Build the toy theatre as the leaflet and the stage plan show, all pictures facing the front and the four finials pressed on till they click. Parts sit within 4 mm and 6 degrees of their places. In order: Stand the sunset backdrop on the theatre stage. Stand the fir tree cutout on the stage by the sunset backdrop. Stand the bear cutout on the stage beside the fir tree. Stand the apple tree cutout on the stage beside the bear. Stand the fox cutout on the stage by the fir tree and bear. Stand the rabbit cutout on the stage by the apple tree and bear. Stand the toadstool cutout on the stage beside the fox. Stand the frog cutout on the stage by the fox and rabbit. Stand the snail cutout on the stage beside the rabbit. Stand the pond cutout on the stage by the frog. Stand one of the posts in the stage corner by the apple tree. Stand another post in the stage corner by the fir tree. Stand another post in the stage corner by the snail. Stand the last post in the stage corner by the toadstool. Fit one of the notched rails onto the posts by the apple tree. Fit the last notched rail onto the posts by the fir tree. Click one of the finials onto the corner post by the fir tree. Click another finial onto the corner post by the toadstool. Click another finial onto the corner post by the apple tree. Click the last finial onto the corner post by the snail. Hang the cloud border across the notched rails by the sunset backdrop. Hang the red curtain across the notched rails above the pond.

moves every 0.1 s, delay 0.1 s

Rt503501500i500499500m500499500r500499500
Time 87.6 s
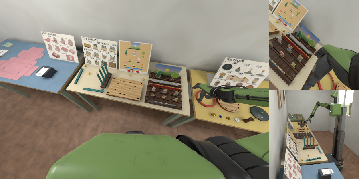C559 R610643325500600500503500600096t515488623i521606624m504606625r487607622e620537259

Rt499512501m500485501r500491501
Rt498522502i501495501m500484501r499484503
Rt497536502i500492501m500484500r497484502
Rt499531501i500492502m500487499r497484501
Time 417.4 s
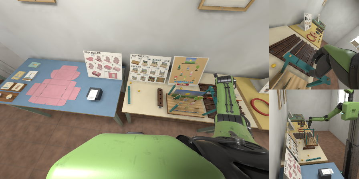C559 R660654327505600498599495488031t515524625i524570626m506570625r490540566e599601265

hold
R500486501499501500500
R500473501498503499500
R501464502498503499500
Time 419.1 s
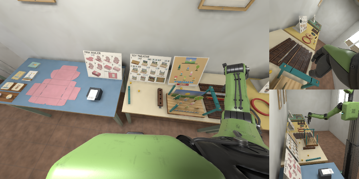C559 R660634328507600495598492482031t515524625i524570626m506570625r490540566e602595267

R499500500 B500500522
R498500501 B500500529
B500500536
B500500542
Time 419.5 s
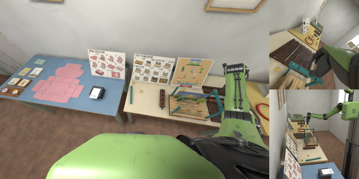C559 R660634328507600495598492482031t515524625i524570626m506570625r490540566e602595267

B500500549
R499500500500499500500 B500500555
B500500560
R499499501 B500500565
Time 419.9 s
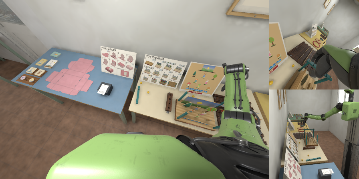C559 R659634328507600495598492482031t515524625i524570626m506570625r490540566e602595267

R499499501 B500500570
B500500575
B500500579
B500500581
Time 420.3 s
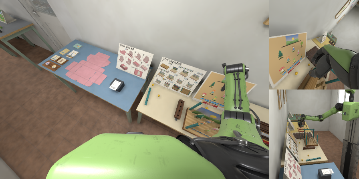C559 R659634328507600495598492483031t515524625i524570626m506570625r490540566e602595267

B500500584
B500500586
R499499500 B500500588
B500500588
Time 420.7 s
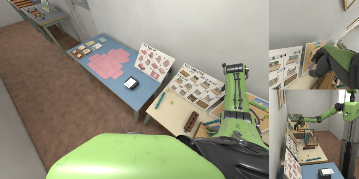C559 R659634328507600495598492483031t515524625i524570626m506570625r490540566e602595267

B500500589
R499500500 B500500589
B500500587
B500500586
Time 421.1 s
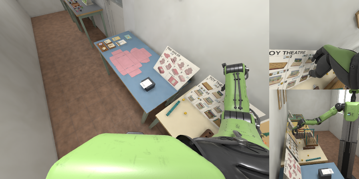C559 R659634328507600495598492483031t515524625i524570626m506570625r490540566e602595267

B500500583
B500500581
B500500577
B500500573
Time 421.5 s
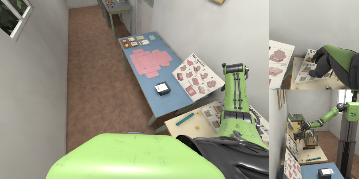C559 R659634328507600495598492483031t515524625i524570626m506570625r490540566e602595267

B500500567
B500500563
B500500558
B500500551
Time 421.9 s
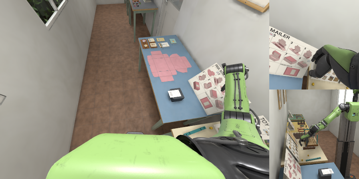C559 R659634328507600495598492483031t515524625i524570626m506570625r490540566e602595267

R501500499 B500500545
B500500539
B500500532
B500500524
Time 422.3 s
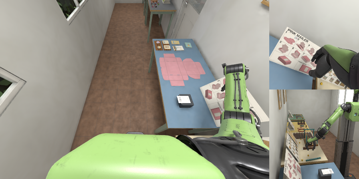C559 R659634328507600495598492483031t515524625i524570626m506570625r490540566e602595266

B500500517
R501499499500501500500 B500500510
hold
R500500499500500500500
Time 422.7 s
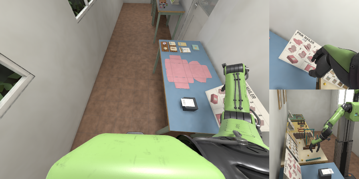C559 R660634328507600495598492482031t515524625i524570626m506570625r490540566e602595266

hold
R500500500
hold
hold
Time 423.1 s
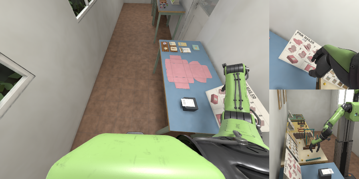C559 R660634328507600495598492482031t515524625i524570626m506570625r490540566e602595267

hold
R497505501500496499500
R495511502499491498500
R492518503498486497500
R491521503498483496500
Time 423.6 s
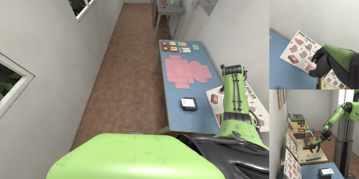C559 R659636328509599495599491488031t515524625i524570626m506570625r490540566e602596265

R490523502498482496500
R491524500498482496500
R492526498498482496500
R494527495497482496500
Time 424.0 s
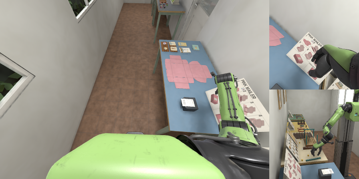C559 R656645328516599494598485513031t515524625i524570626m506570625r490540566e601601257

R496529490496482496500
R498531486496482496500
R500532481496482497500
R501533478496482497500
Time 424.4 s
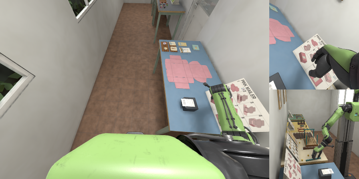C559 R654657324522597494590482539031t515524625i524570626m506570625r490540566e601604247

R501533475495482497500
R501532473495483498500
R500530471496483498500
R499529470496482499500
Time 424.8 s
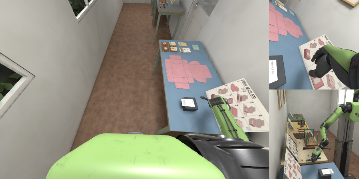C559 R655671314528596494576482562031t515524625i524570626m506570625r490540566e602604236

R497528468496482499500
R496528465496482500500
R495527463496481500500
R494525460497481501500
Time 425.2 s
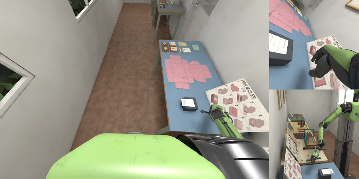C559 R655682301531595496557485581031t515524625i524570626m506570625r490540566e602603225

R492523458497482502500
R490521456498482502500
R488519453498482503500
R487517450498483503500
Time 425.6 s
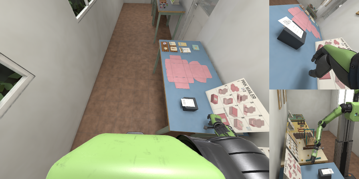C559 R652692285530596500534489594031t515524625i524570626m506570625r490540566e602600216

R486514448499484504500
R485511447500484504500
R484507447500485505500
R483504448500486505500
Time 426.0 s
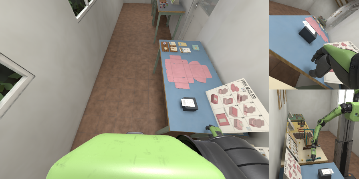C559 R646699264524597505511492599031t515524625i524570626m506570625r490540566e601597207

R484501453500489504500
R486499461501491504500
R489498472501494503500
R492499481500496502500
